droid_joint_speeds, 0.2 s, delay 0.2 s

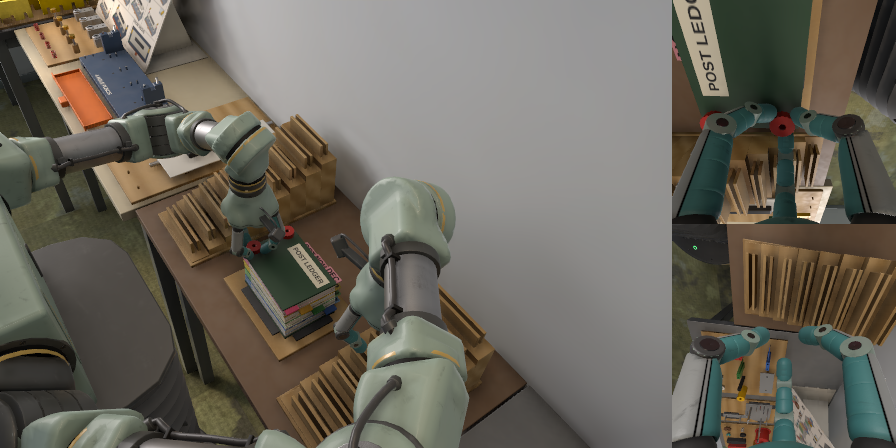R joints 133 50 -121 109 148 -103 106, 437 -282 234, 0 1 -100, 92 -40 0, 35, tips 0 -25 146, 22 13 146, -22 13 147. L joints 72 17 -61 111 151 -160 -173, 428 50 107, 0 -1 -100, -87 -49 0, 19, tips 0 16 146, 17 -7 146, -17 -7 146. Torso joints 281. Base. Camera 137 -542 870, 43 53 -73, 81 -58 5

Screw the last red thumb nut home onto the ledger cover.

[-0.02, 0.00, 0.00, -0.02, 0.00, 0.00, -0.02, 0.75, 0.000, 0.000, 0.000, 0.000, 0.000, 0.000, 0.000, 0.000, 0.000, -0.01, -0.01, 0.00, -0.03, 0.01, -0.02, 0.00, 1.00, 0.000, 0.002, 0.005, -0.002, -0.044, 0.022, 0.003, 0.017, -0.006, 0.000, -0.002, 0.000, 0.00]
